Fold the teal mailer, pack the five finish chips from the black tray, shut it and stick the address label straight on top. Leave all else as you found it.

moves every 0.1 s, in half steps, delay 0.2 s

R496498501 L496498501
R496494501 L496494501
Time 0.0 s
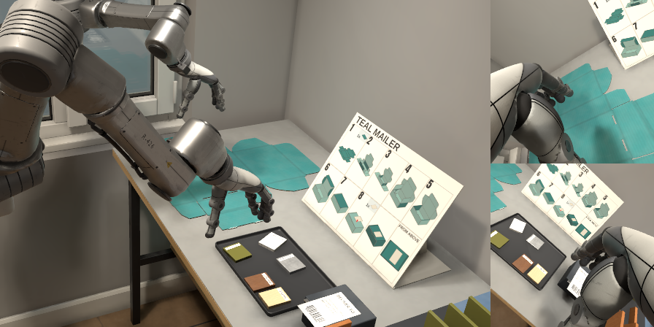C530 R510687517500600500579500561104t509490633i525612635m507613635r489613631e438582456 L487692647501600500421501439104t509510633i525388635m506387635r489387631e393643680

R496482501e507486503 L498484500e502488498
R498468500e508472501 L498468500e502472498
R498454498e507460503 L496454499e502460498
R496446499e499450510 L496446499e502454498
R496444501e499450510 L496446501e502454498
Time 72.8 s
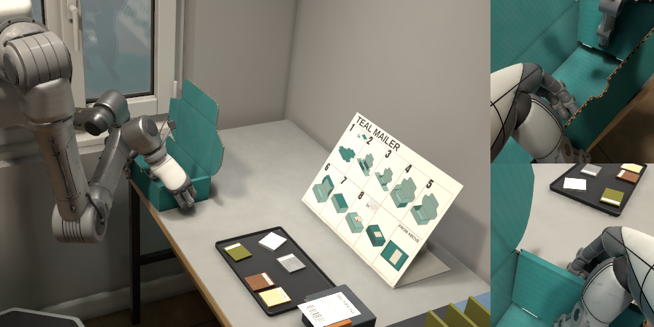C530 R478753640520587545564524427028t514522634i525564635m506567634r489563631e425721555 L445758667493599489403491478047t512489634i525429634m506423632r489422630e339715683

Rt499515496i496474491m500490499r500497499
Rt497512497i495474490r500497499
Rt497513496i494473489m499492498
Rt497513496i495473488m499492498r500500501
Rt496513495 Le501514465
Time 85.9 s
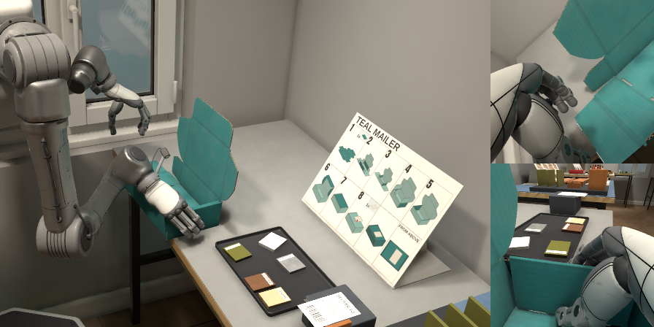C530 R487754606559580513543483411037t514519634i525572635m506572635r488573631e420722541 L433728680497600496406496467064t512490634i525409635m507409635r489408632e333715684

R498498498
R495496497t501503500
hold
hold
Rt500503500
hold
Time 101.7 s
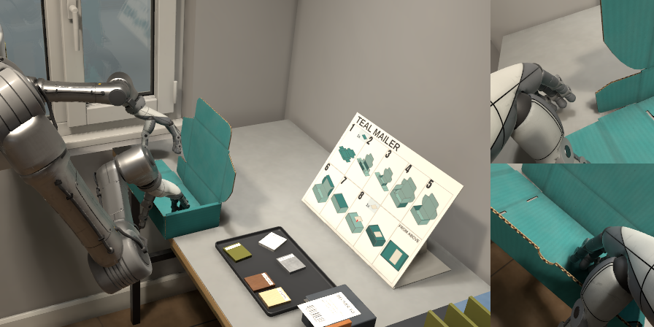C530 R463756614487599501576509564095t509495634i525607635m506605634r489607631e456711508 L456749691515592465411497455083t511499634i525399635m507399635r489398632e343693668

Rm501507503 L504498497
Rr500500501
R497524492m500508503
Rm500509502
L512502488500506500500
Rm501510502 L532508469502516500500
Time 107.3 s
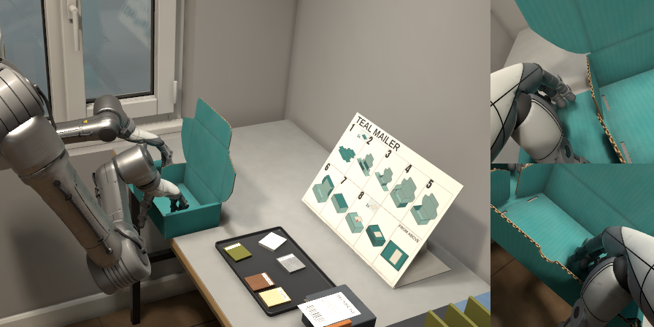C530 R462755613487599501576509564096t509495634i525607635m506607635r489608632e455711508 L453754669516597484421503438083t511499634i525399635m507399635r489399632e343716633

L500500500
hold
Le495496509
Le485484538
Le475468568
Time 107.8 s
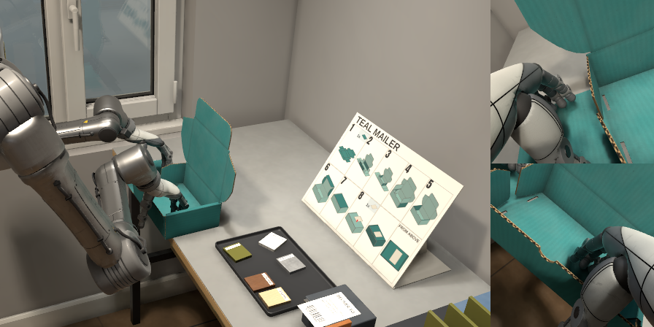C530 R462755613487599501576509564096t509495634i525607635m506607635r489608632e455711508 L453754669516597484421503438083t511499634i525399635m507399635r489399632e343716634

Le473458583
L500500502e478452584
Le485448581
Le491444578
Le494456557
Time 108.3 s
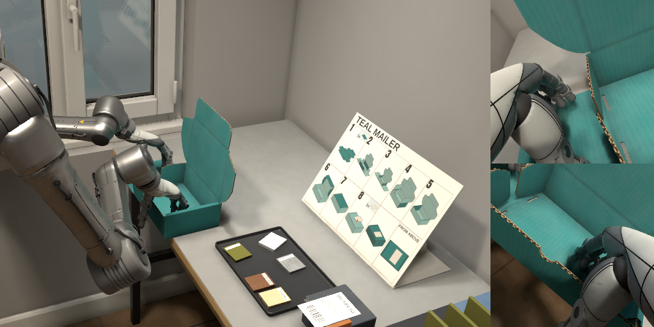C530 R462755613487599501576509564096t509495634i525607635m506607635r489608632e455711508 L453754669516597484421503438083t511499634i525399635m507399635r489399632e337706653

hold
hold
hold
L474490502512480486500t500499500i500501500m500501500
Rm502516500 L444480506524458470500t500497500r500503500
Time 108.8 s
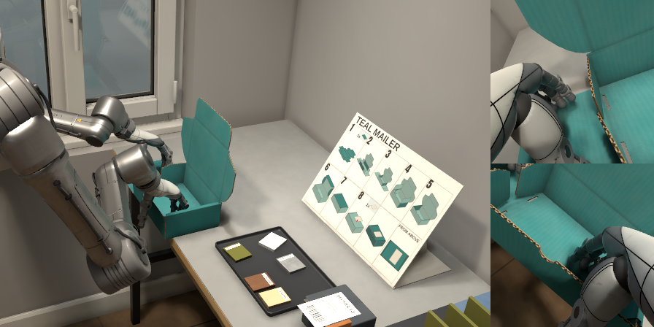C530 R462755613487599501576509564096t509495634i525607635m506607635r489608632e455711508 L453754669517597485422504437083t511499634i525399635m507399635r489399632e337700660

L426478505527448464500t500491501i500505501m500503500
L426480507527446462500t500497500i500503500r500501500e431564340
L426492509523444460500t500498500i500501500m500501500r500502500e447552330
L422506507518446457500t500495500i500503500m500502500e460538322
L418522506509448452500t500501500i500501500e469524327
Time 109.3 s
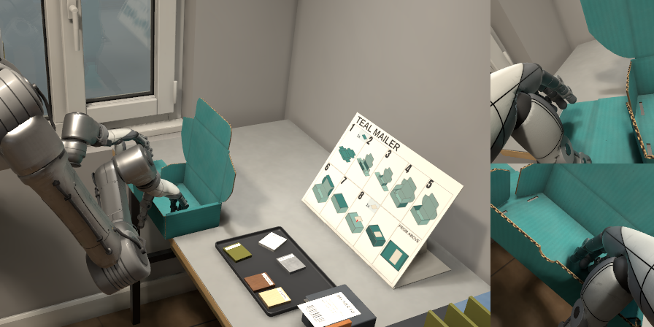C530 R462755613487599501576509564097t509495634i525607635m507608635r489608632e455711508 L437748673545588517460536416075t511493634i525402636m507402635r489401632e319715626

L417538502503452451500e472508373
L442554506502462455500e482500446
L474564514501474462500e504500497
L512556525500486474500
L538538527500494486500
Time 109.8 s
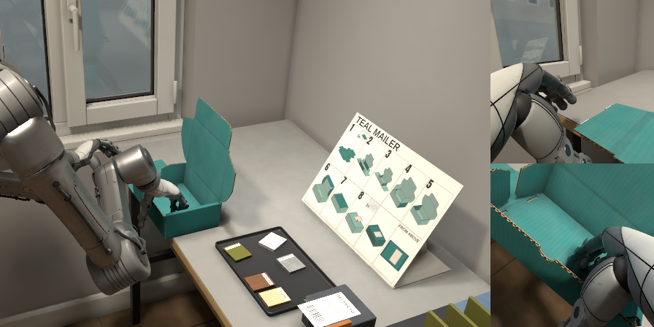C530 R462755613487599501576509564097t509495634i525607635m507608635r489608632e455711508 L422759676566563541512545412074t511494634i525404636m507403635r489403632e313718602

L550520527
Rm501515499 L548504525
L531484518
L515468506t500499500m500502500r501499500
L511456505492498501500m500501500r501501500e498500498
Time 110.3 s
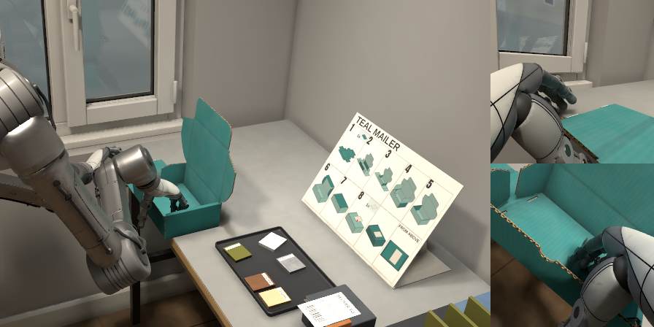C530 R462755613487599501576509564097t509495634i525607635m506608635r489608632e455711508 L431759682567560543516545412075t511494634i525404636m507403635r488403632e324720607

Rm501514500 L510446499484494502500t500494500i500503500m500502500r500505500e499500496
L518442495478492499500t500488500i499506500m500503500e509502505
L525442492469492496500t500488500i499506500r500504500e520504511
Rm500510501 L533448487461492497500t501485499i499509500m500506500r500503500e528502526
Rm500507502 L540456480455494498500t500489499i500507500m500507500r500504500e542504528
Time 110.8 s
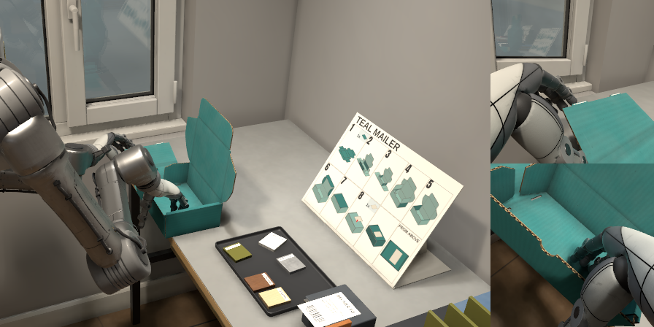C530 R462755614487599502576509564100t509495634i525607635m507614634r489608632e455711508 L435747681566566536520531407062t513486634i524409636m506407635r489408632e326720608

Rm499503502 L543464474455494498500t500488498i500509499m500508499e550504527
Rm499500502 L544468469457494498500t499506500i501501500m500504500r500504500e549502533
Rm499497502 L544472465459494498500t498510501m500501500e552500525
Rm499494503 L542476466463496497500t498514501e550500521
Rm499492503 L527484476477498497500t498509500e533500516
